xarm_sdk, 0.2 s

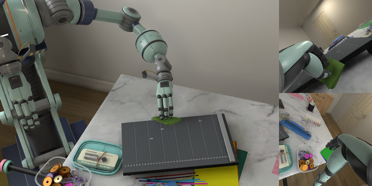R 513 10 1048, 0 0 -100, 100 0 0, 96, tips 15 -12 123, 21 106 124, 4 106 125, -13 107 122. L 507 466 806, 56 -22 -80, -73 31 -60, 13, tips 14 -31 125, 21 -60 125, 4 -60 125, -13 -61 121. Camera 1459 49 1891, -69 24 -68, 39 92 -8
right.set_servo_cartesian([512.7, 10.3, 1047.9, 179.9, 0.1, 90.0])
right.set_gripper_position(850)
right.move_thumb(14.9, -12.0, 123.1)
right.move_index(21.1, 105.6, 124.2)
right.move_middle(3.9, 106.3, 125.3)
right.move_ring(-12.6, 106.7, 121.6)
left.set_servo_cartesian([507.2, 465.6, 805.9, -142.9, 0.7, -112.7])
left.set_gripper_position(117)
left.move_thumb(14.3, -31.4, 124.8)
left.move_index(21.0, -59.5, 125.3)
left.move_middle(4.1, -59.7, 125.1)
left.move_ring(-12.8, -60.7, 121.5)

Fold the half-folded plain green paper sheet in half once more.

right.set_servo_cartesian([514.5, 10.6, 1046.9, 180.0, 0.1, 90.0])
left.set_servo_cartesian([509.7, 464.0, 801.8, -152.1, 0.5, -112.7])
left.set_gripper_position(0)
left.move_thumb(17.1, -35.6, 124.1)
left.move_index(20.9, -55.3, 124.4)
left.move_middle(3.9, -59.4, 125.6)
